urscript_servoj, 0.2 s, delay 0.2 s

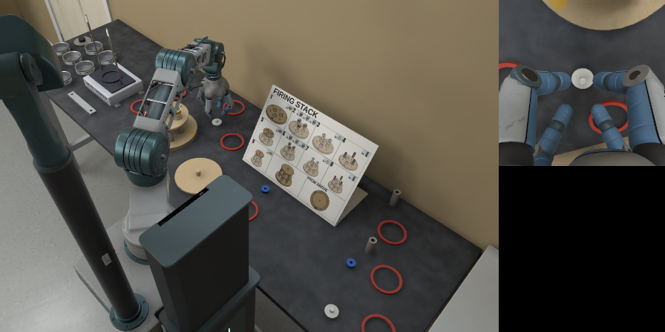R joints 36 27 60 60 0 60 5, 425 -556 833, 0 0 -100, 38 -93 0, 45, tips 0 -32 157, 32 0 157, 0 32 157, -32 0 157. Torso joints 594. Base. Camera -548 265 1907, 47 -48 -74, -72 -70 0
servoj([0.6335, 0.4697, 1.0480, 1.0422, 0.0015, 1.0480, 0.0788])
rq_move(183)
set_thumb([0.000, -0.032, 0.157])
set_index([0.032, 0.000, 0.157])
set_middle([0.000, 0.032, 0.157])
set_ring([-0.032, 0.000, 0.157])
set_torso([0.594])
set_base([0.000, 0.000, 0.0000])

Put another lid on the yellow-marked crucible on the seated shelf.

servoj([0.6410, 0.4564, 1.1179, 1.0246, 0.0021, 0.9958, 0.0844])
set_thumb([0.000, -0.032, 0.158])
set_index([0.033, 0.000, 0.157])
